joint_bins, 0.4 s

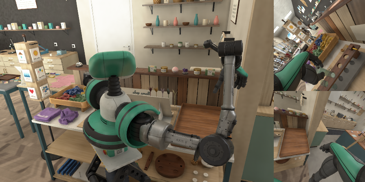R joints 87 69 -22 103 -86 114 -143, 362 -343 604, -1 26 -97, 100 0 -1, 96, tips 15 -12 123, 21 106 124, 4 106 125, -13 107 122, -28 104 102. L joints 62 90 -71 72 45 -89 94, 292 773 244, -18 14 -97, 32 -93 -19, 15, tips 16 -31 124, 24 -59 125, 7 -63 125, -10 -43 56, -22 -42 51. Torso joints 355. Base. Camera -322 -779 924, 47 79 -40, 85 -53 -5

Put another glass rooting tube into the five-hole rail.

129 127 127 128 127 128 128 255 128 128 128 128 128 128 128 128 128 128 128 128 128 128 128 127 133 128 110 157 151 113 1 128 128 128 128 128 128 128 128 128 128 128 128 128 128 128 128 128 128 128
